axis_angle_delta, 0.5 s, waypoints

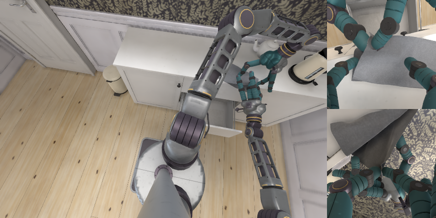R 489 677 940, 1 100 8, -82 -4 57, 0, tips 0 -16 230, 37 142 224, 0 11 232, -37 124 232. L 478 747 913, -25 -12 -96, -95 21 22, 120, tips 0 75 232, 37 -159 211, 0 -73 235, -37 -164 207. Camera -35 62 1735, -8 36 -93, 98 19 0

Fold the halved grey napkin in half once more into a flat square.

right position: 0.0 0.0 0.0; rotation: -0.68 0.48 -0.55 0.1; thumb: 0.0 0.7 -0.3; index: 0.0 0.0 0.0; middle: 0.0 -1.2 -0.5; ring: 0.0 0.0 0.0
left position: -2.0 2.5 -0.1; rotation: 0.87 0.02 -0.49 2.6; gripper: 12.0; thumb: 0.0 0.0 0.0; index: 0.0 -0.6 -0.6; middle: 0.0 0.0 0.0; ring: 0.0 0.1 0.0
